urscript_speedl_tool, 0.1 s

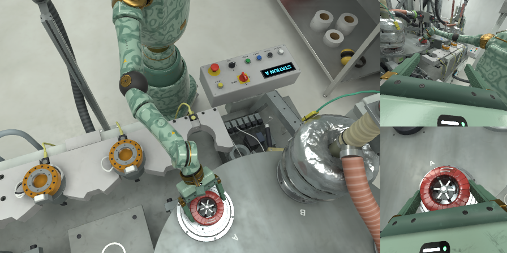R 72 929 172, 35 75 -56, -83 -2 -56, 110. L 347 728 949, -61 7 -79, -79 4 62, 110. Camera 992, 2 90 44, 100 -2 0

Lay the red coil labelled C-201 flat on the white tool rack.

speedl(in_tool([0.000, 0.000, 0.000, 0.00, 0.00, 0.00]), a=5) # right
rq_move(0) # right
speedl(in_tool([0.000, 0.000, 0.000, 0.00, 0.00, 0.00]), a=5) # left
rq_move(0) # left
